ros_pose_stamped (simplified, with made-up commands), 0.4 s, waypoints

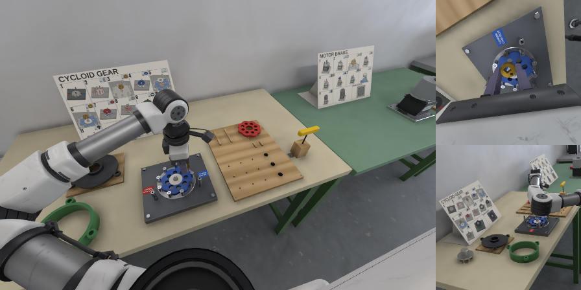R 612 -44 82, 0 0 -100, -98 18 0, 30. Base. Camera 246 -27 535, 66 -24 -72, -34 -94 0
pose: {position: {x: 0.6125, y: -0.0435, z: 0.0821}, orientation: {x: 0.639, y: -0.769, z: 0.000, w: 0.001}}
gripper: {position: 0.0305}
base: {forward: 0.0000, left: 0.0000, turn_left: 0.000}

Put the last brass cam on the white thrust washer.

pose: {position: {x: 0.6104, y: -0.0028, z: 0.0628}, orientation: {x: 0.506, y: -0.863, z: -0.002, w: -0.002}}
gripper: {position: 0.0004}
base: {forward: 0.0004, left: -0.0007, turn_left: 0.000}
